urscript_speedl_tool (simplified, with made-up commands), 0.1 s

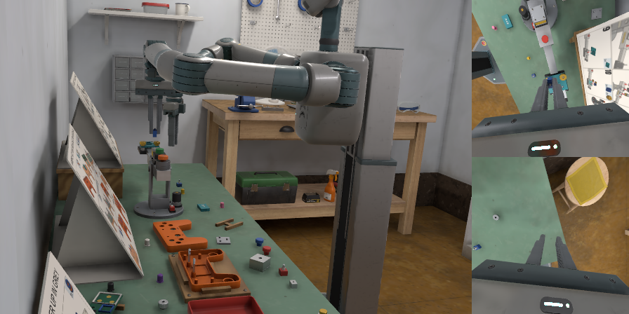R -231 405 1962, 0 100 0, 16 0 99, 29. L -255 300 1643, 1 100 -1, -99 1 -17, 12. Base. Camera 503, 1 22 97, 100 -6 0

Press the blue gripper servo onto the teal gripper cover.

right: speedl(in_tool([0.000, 0.000, 0.000, 0.00, 0.00, 0.00]), a=5)
right: rq_move(198)
left: speedl(in_tool([-0.073, 0.030, 0.053, 0.01, 0.00, -0.23]), a=5)
left: rq_move(255)
set_base([0.000, 0.000, 0.00])
